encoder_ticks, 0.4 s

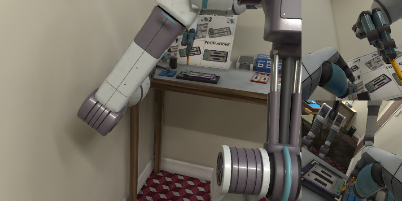R joints 107 -5 -93 56 -55 95 72, 636 252 938, -8 5 -100, -98 19 9, 0, tips 24 46 153, 26 69 155, 9 56 79. L joints 15 34 1 108 23 10 23, 706 348 906, 88 -31 -36, -41 -10 -91, 0, tips 22 -45 154, 25 -71 155, 9 -54 93. Torso joints 462. Base. Camera -818 214 1254, 92 13 -37, 15 -99 3
3267,1986,991,2687,1424,3132,2867,0,24,46,153,26,69,155,9,56,79,2214,2432,2056,3276,2313,2164,2315,0,22,-45,154,25,-71,155,9,-54,93,462,0,0,2048

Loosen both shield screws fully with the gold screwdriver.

3275,1924,969,2615,1394,3243,2712,0,26,64,147,27,51,148,9,56,79,2214,2433,2055,3275,2314,2165,2316,1,22,-45,154,24,-71,156,9,-55,93,462,0,0,2048
